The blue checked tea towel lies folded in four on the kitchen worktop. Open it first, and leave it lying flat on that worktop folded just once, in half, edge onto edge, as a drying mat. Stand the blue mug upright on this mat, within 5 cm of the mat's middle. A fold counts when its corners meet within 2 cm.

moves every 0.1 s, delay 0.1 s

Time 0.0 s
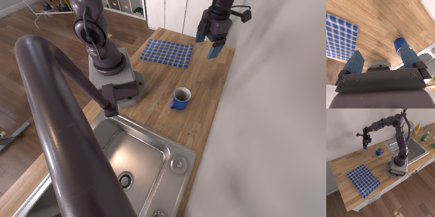C563 R541570354500600500531500405094e479479348

hold
R497503495
R492509487
R486516477
R481522467
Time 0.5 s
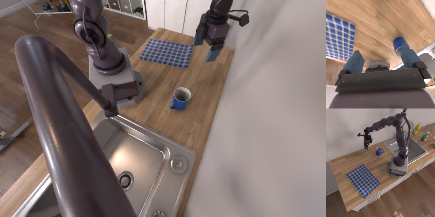C563 R539572351500600500531500405094e479479347

R478526460
R476528458
R475528459
R476527460
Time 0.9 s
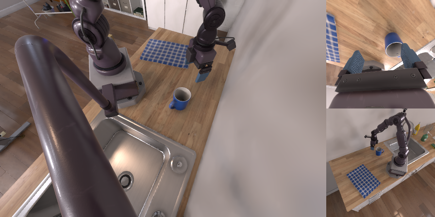C563 R530584334500600500531500405094e479479341

R481522467
R486515476
R492508486
R496504494
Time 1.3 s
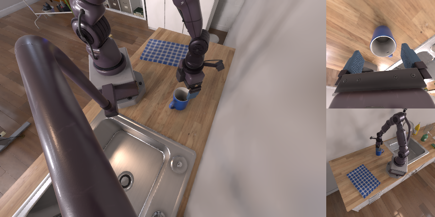C563 R522592321500600500531500405094e482481335

hold
R500500499
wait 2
R500501500
R498508499
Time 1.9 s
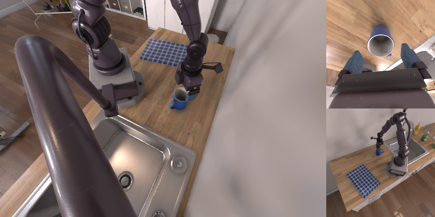C563 R522593320500600500531500405094e482481334

R496516497
R497522497
R498525499
R499527500
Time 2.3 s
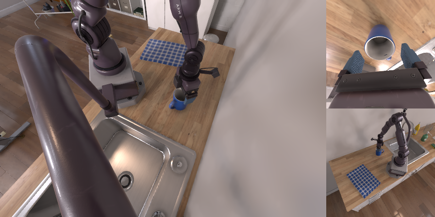C563 R521599319500600500531500405094e486484332

R500526500
R500523500
R500518500
R500510500
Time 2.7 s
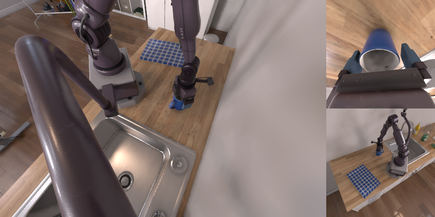C563 R520610319500600500531500405094e494491329

R500503500
hold
R500500500500500500472
hold
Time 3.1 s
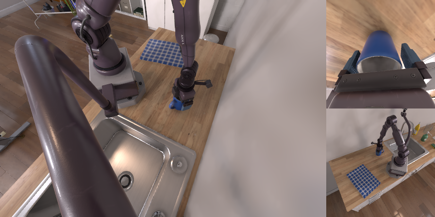C563 R520612319500600500531500405094e496493328

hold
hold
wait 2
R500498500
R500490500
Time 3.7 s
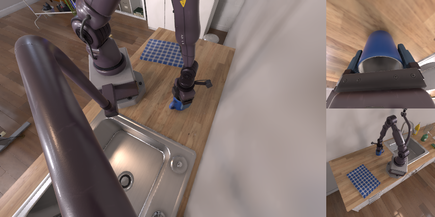C563 R520612319500600500531500405079e496493328

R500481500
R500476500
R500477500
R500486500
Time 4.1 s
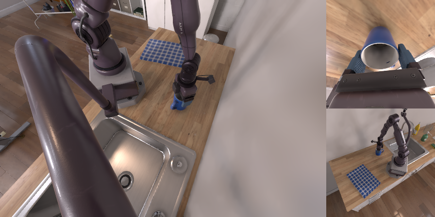C563 R520604319500600500531500405080e491488330

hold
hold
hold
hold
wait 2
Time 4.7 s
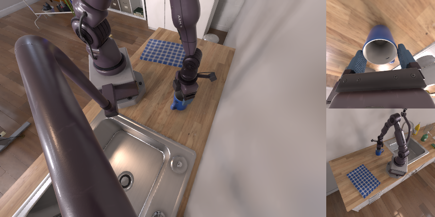C563 R520602319500600500531500405080e489486331

hold
R500502500
R500504500500500500516
R500505500
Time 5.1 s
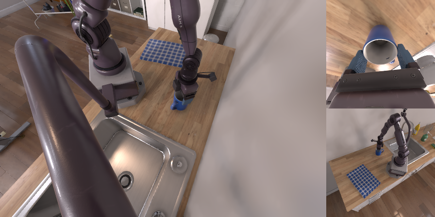C563 R520602320500600500531500405080e489486331

hold
hold
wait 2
R500501500
R501509500
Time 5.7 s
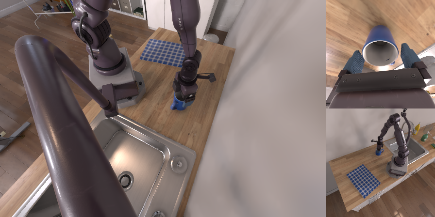C563 R520603320500600500531500405094e490487330

R501517500
R500520500
R501518500
R501511500
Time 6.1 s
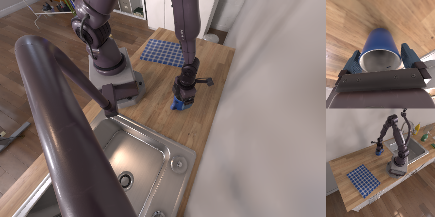C563 R521610319500600500531500405094e494491329

R500504500
hold
R500500500500500500470
hold
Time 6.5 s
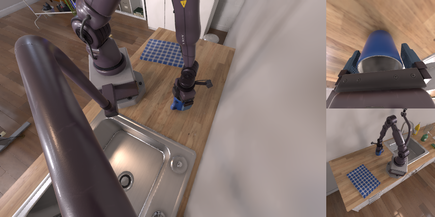C563 R521612319500600500531500405093e496493328

hold
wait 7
R500499500
R500494500
R500488500
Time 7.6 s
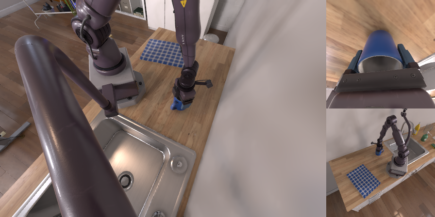C563 R521612319500600500531500405078e496493328

R500483500
R500479500
R500481500
R500486500
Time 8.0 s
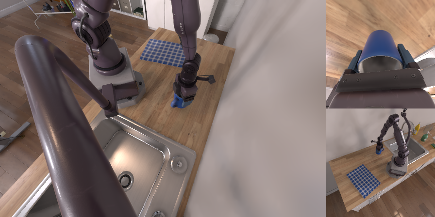C563 R521605319500600500531500405078e492489330

R500492500
hold
hold
hold
R507500507
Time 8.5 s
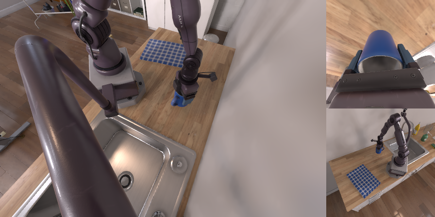C563 R521602319500600500531500405078e489486331

R515500516
R524499526
R531499532
R536499537
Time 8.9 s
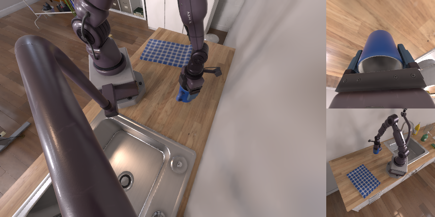C563 R528602328500600500531500405078e492488335

R537500539
R538500540
R538499540
R538499540
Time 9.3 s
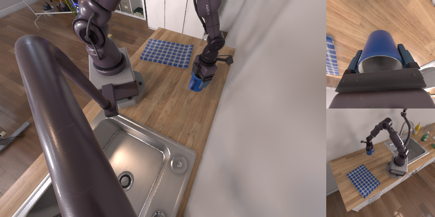C563 R544602344500600500531500405078e498493345

R538500539
R538500539
R537500538
R532505533
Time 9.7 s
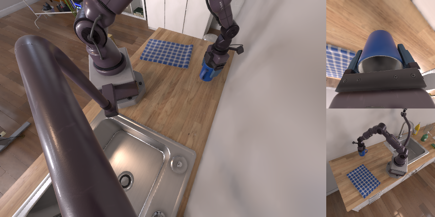C563 R560603361500600500531500405078e505502354

R525511526
R514516515
R505518505
R501515499
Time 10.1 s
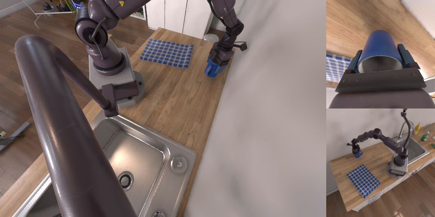C563 R569608370500600500531500405078e510513360

R501510499
R500505499
hold
hold
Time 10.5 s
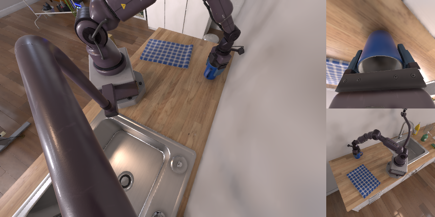C563 R569612370500600500531500405078e512516360

hold
R500500500500500500516
hold
hold
hold
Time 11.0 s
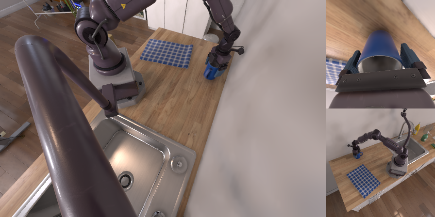C563 R569612370500600500531500405094e512516360

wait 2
R500496500
R500488500
R500479500
R500471500
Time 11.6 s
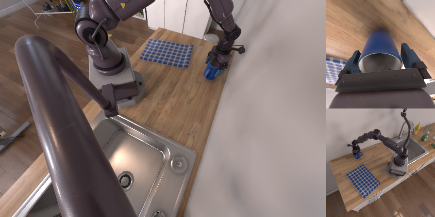C563 R569610370500600500531500405094e511515360

R500467500
R500466500
R500470500
R500476500
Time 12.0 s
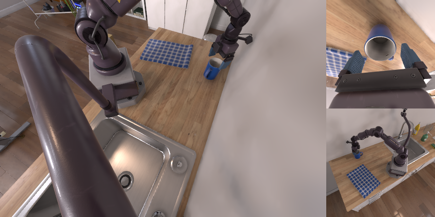C563 R569597370500600500531500405094e507507359

R500485500
hold
R500499500
hold
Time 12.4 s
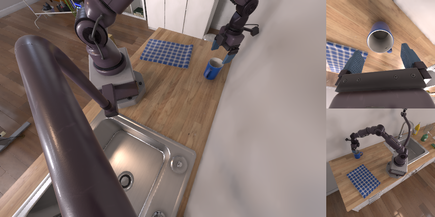C563 R569590370500600500531500405094e505503359

hold
R493502506500497500500
R485504512500493500500
R476507521500489500500
R470509527500486500500
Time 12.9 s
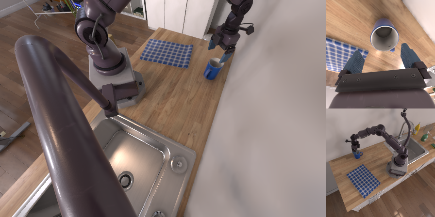C563 R565591373500600500538500407094e504502360

R465510531500484500500
R462511532500483500500
R461511533500482500500
R461511533500482501500
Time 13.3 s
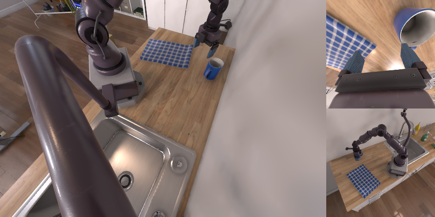C563 R550595387501600500559500419094e498497365

R462510533500483501500
R462511532500483500500
R462511533500483500500
R461511533500483500500
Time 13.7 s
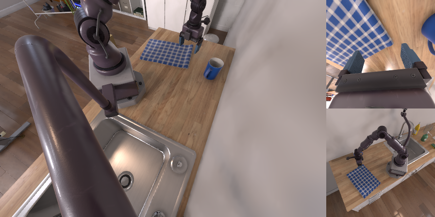C563 R533600401500600500578500437094e493495371

R461511532500483501500
R462511532500482501500
R463511532500483500500
R464514531500484500500
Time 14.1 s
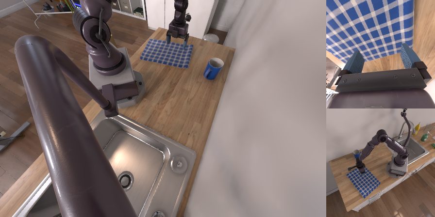C563 R517605415500600500591500459094e488496379

R473522522500488500500
R485528513500493500500
R494527505
R498521502501499500500
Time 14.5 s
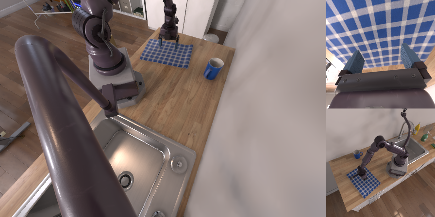C563 R507614423500600499596500473094e486501388

R500512500
hold
hold
hold
R500505500
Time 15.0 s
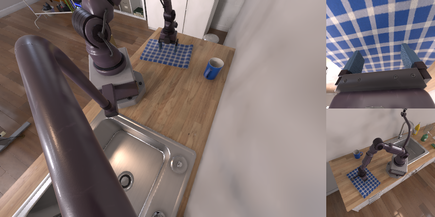C563 R507619423500600500596500474094e487505391

R500511500
R500512500
R500509501500501500500
R501505501500506500500
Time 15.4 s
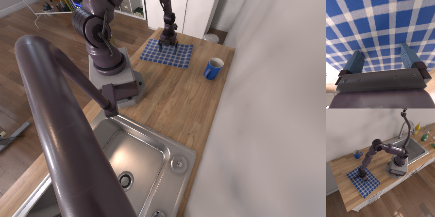C563 R507622423500600500596500474094e488508392

R501502500500512500500
R502502500500516500500
R502501500500518500500
R502502500500518500500
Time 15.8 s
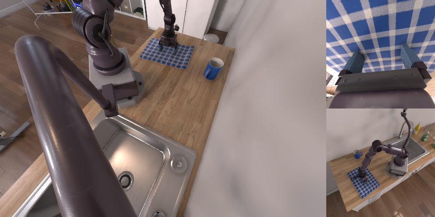C563 R508623424500600500592500460094e488509393

R501502500499518500500
R501501500499519500500
R501501500500519500500
R502502500500519500500
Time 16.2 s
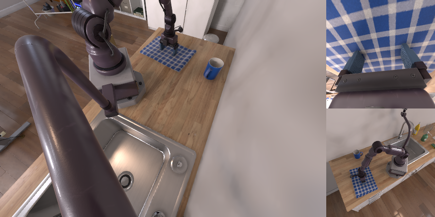C563 R508623424500600500578500438094e486509395

R502502500500519500500
R502501500500519500500
R502502500500519500500
R502502500500519500500
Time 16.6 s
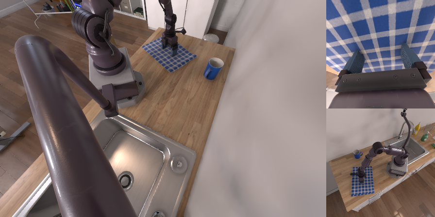C563 R509623424500600500559500419094e485509396

R502501500500519500500
R501502500500519500500
R501502500500518500500
R501501500500518500500
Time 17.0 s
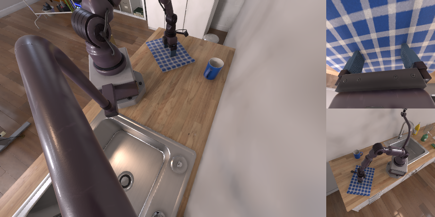C563 R510623424500600500535500406094e483510397

R501502500500519501500
R501502499500517501500
R501500499499514500500
R500492500499509500500
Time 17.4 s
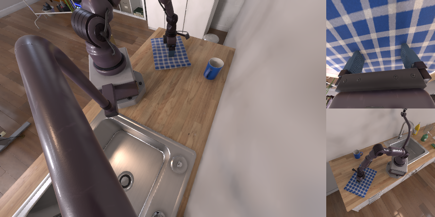C563 R511623424500600500510500401094e482510398

R500483503500504500497
R499480516501500500500
R498483532500498500497
R496490545500498500500
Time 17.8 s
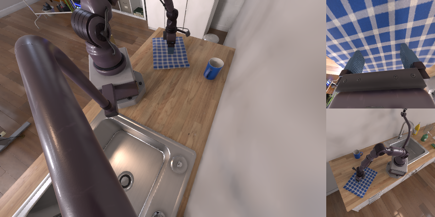C563 R510618427500600500503500400091e479507399

R496497551500498500496
R495501552500498500500
R496501548500498500500
R497500537500498500500
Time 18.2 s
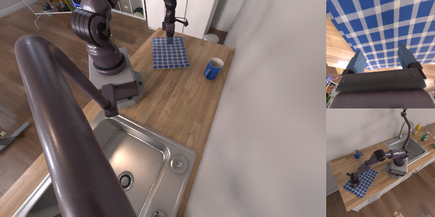C563 R509615448500600500506500400084e474515406

R498500525
R499500513
R500500505
hold
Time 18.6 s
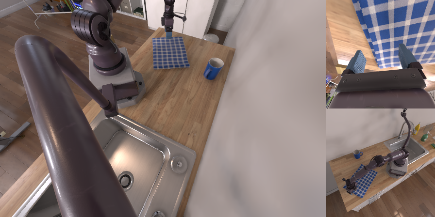C563 R508615459500600499508499400084e473522410

hold
R501506498501500500489
R502512496501500500481
R502515495500501500500
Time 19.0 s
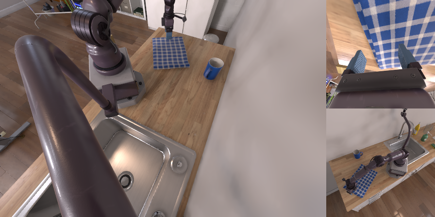C563 R508617459500600500508500400071e473523410

R501515496
R501512498
R500510499
R500506500
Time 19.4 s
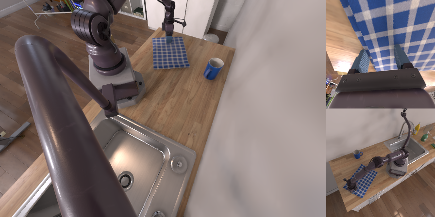C563 R509622458500600500507500400065e474526410

R500504500500500500494
R500503499
R500503497500500500490
R500503496
